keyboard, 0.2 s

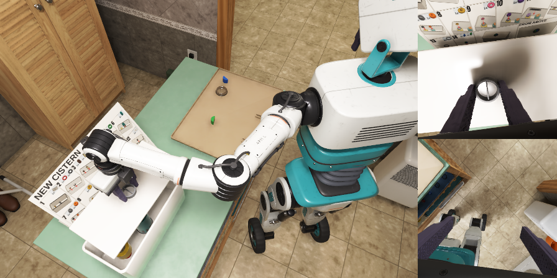R 609 670 869, 0 100 0, 99 0 16, 128. L -248 791 339, 0 100 0, 48 0 88, 44. Base. Camera 1849, 0 83 55, 100 0 0

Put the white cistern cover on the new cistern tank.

L> d1 s1 x10 B 0 0 2.8
